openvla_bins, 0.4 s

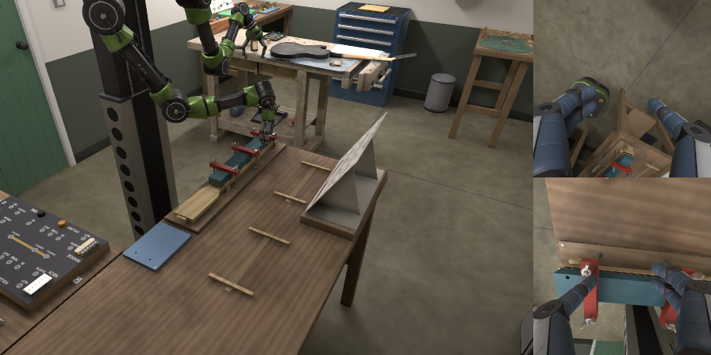R 7 -182 1667, -2 82 57, -29 54 -79, 75, tips 0 -44 146, 12 48 147, -12 48 146. L -68 -660 2066, -2 82 57, 100 1 2, 71, tips 0 45 145, 12 -43 146, -12 -44 146. Base. Camera 1787, 2 -82 -57

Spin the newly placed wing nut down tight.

134 126 132 128 128 128 174 128 124 128 128 128 128 128 128 128 128 128 128 128 128 128 144 128 128 128 128 128 128 128 128 128 128 128 128
